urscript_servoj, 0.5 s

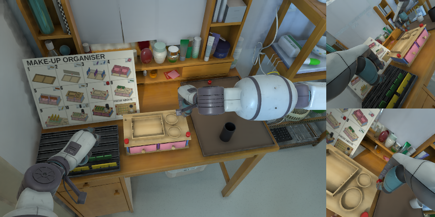R joints 66 14 -80 91 15 -85 84, 699 122 862, 8 -1 -100, 99 -15 8, 4, tips 21 40 153, 24 73 155, 9 56 79. L joints 21 72 -28 91 128 -26 -79, 647 506 892, 40 -13 -91, -66 65 -38, 20, tips 21 -38 153, 29 -78 155, 5 -78 154. Torso joints 545. Base. Camera 223 442 1605, 55 -26 -79, -39 -92 4
servoj([1.1600, 0.2498, -1.3913, 1.5928, 0.2536, -1.4882, 1.4608]) # right
rq_move(246) # right
set_thumb([0.021, 0.040, 0.153]) # right
set_index([0.024, 0.073, 0.155]) # right
set_middle([0.009, 0.056, 0.079]) # right
servoj([0.3579, 1.2513, -0.4822, 1.5829, 2.2320, -0.4499, -1.3763]) # left
rq_move(212) # left
set_thumb([0.021, -0.038, 0.153]) # left
set_index([0.029, -0.078, 0.155]) # left
set_middle([0.005, -0.078, 0.154]) # left
set_torso([0.545])
set_base([0.000, 0.000, 0.0000])

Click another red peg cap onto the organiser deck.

servoj([1.1511, 0.2480, -1.3942, 1.5814, 0.2449, -1.4760, 1.4627]) # right
rq_move(255) # right
set_thumb([0.022, 0.050, 0.151]) # right
set_index([0.026, 0.063, 0.152]) # right
rq_move(211) # left
set_thumb([0.021, -0.037, 0.153]) # left
set_index([0.029, -0.079, 0.155]) # left
set_base([0.000, 0.000, -0.0001])
